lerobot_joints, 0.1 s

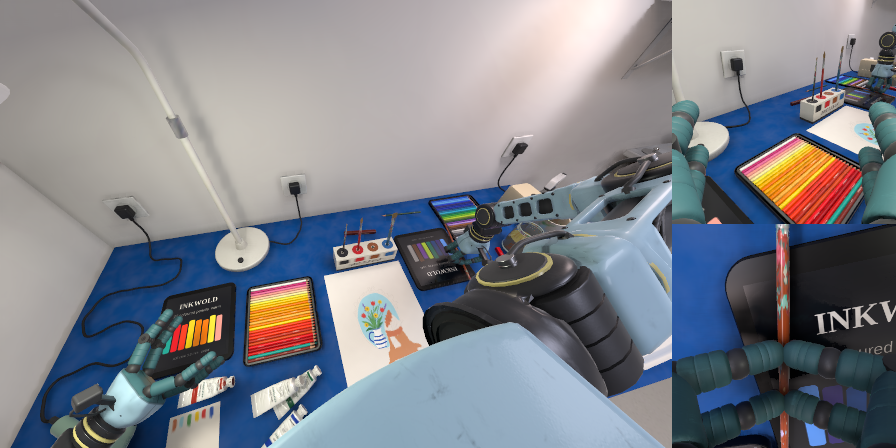R joints 33 101 -89 87 111 -36 -83, 216 -614 9, 0 0 -100, 54 84 0, 0, tips 19 -7 108, 19 7 108, -19 7 108, -19 -7 108. L joints -27 50 -9 119 142 -41 -17, 366 117 193, 38 -93 0, -93 -38 0, 112, tips 19 66 131, 19 -66 131, -19 -66 131, -19 66 131. Torso joints 699. Base. Head -34 49. Camera 116 -45 657, 54 -37 -75, -56 -83 0
{"right_j1.pos": 33.0, "right_j2.pos": 101.3, "right_j3.pos": -89.4, "right_j4.pos": 86.7, "right_j5.pos": 111.2, "right_j6.pos": -36.1, "right_j7.pos": -82.8, "right_grip.pos": 0, "right_thumb_x.pos": 18.6, "right_thumb_y.pos": -7.0, "right_thumb_z.pos": 108.1, "right_index_x.pos": 18.6, "right_index_y.pos": 6.9, "right_index_z.pos": 108.2, "right_middle_x.pos": -18.6, "right_middle_y.pos": 6.8, "right_middle_z.pos": 108.1, "right_ring_x.pos": -18.6, "right_ring_y.pos": -6.8, "right_ring_z.pos": 108.1, "left_j1.pos": -26.7, "left_j2.pos": 50.3, "left_j3.pos": -8.6, "left_j4.pos": 119.4, "left_j5.pos": 141.6, "left_j6.pos": -41.2, "left_j7.pos": -17.3, "left_grip.pos": 100, "left_thumb_x.pos": 18.6, "left_thumb_y.pos": 66.0, "left_thumb_z.pos": 131.1, "left_index_x.pos": 18.6, "left_index_y.pos": -66.1, "left_index_z.pos": 131.0, "left_middle_x.pos": -18.6, "left_middle_y.pos": -66.1, "left_middle_z.pos": 131.1, "left_ring_x.pos": -18.6, "left_ring_y.pos": 66.1, "left_ring_z.pos": 131.1, "t1.pos": 699.1, "forward.pos": 0.0, "left.pos": 0.0, "turn_left.pos": 0.0, "pan.pos": -34.3, "tilt.pos": 48.8}

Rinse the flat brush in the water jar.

{"right_j1.pos": 33.0, "right_j2.pos": 101.6, "right_j3.pos": -89.1, "right_j4.pos": 87.0, "right_j5.pos": 111.0, "right_j6.pos": -36.5, "right_j7.pos": -82.6, "right_grip.pos": 0, "right_thumb_x.pos": 18.6, "right_thumb_y.pos": -5.9, "right_thumb_z.pos": 107.3, "right_index_x.pos": 18.6, "right_index_y.pos": 4.8, "right_index_z.pos": 106.9, "right_middle_x.pos": -18.6, "right_middle_y.pos": 5.0, "right_middle_z.pos": 106.7, "right_ring_x.pos": -18.6, "right_ring_y.pos": -5.4, "right_ring_z.pos": 106.6, "left_j1.pos": -26.7, "left_j2.pos": 50.3, "left_j3.pos": -8.6, "left_j4.pos": 119.4, "left_j5.pos": 141.6, "left_j6.pos": -41.2, "left_j7.pos": -17.3, "left_grip.pos": 100, "left_thumb_x.pos": 18.6, "left_thumb_y.pos": 66.1, "left_thumb_z.pos": 131.1, "left_index_x.pos": 18.6, "left_index_y.pos": -66.1, "left_index_z.pos": 131.0, "left_middle_x.pos": -18.6, "left_middle_y.pos": -66.1, "left_middle_z.pos": 131.0, "left_ring_x.pos": -18.6, "left_ring_y.pos": 66.1, "left_ring_z.pos": 131.1, "t1.pos": 699.1, "forward.pos": -0.1, "left.pos": -0.1, "turn_left.pos": 0.0, "pan.pos": -34.3, "tilt.pos": 48.8}
